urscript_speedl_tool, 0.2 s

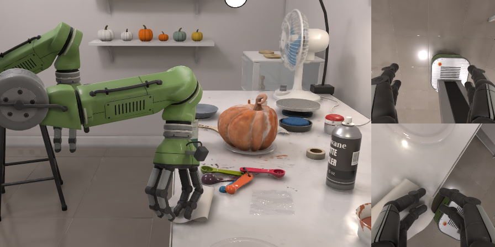R -22 412 704, -5 94 -34, -78 -25 -58, 24, tips 19 -21 147, 18 19 147, -18 19 146, -18 -20 147. L -298 351 980, 0 100 0, 1 0 -100, 126, tips 18 74 147, 18 -74 147, -18 -74 147, -18 74 147. Camera 1187, 0 30 95, 100 0 0

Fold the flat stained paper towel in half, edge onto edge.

speedl(in_tool([-0.005, -0.004, -0.003, 0.40, -0.02, -0.26]), a=5) # right
rq_move(191) # right
set_thumb([0.000, 0.000, 0.000]) # right
set_index([0.000, 0.000, 0.000]) # right
set_middle([0.000, -0.010, 0.000]) # right
set_ring([0.000, 0.012, -0.001]) # right
speedl(in_tool([0.000, 0.000, 0.000, 0.00, 0.00, 0.00]), a=5) # left
rq_move(0) # left
set_thumb([0.000, 0.000, 0.000]) # left
set_index([0.000, 0.000, 0.000]) # left
set_middle([0.000, 0.000, 0.000]) # left
set_ring([0.000, 0.000, 0.000]) # left
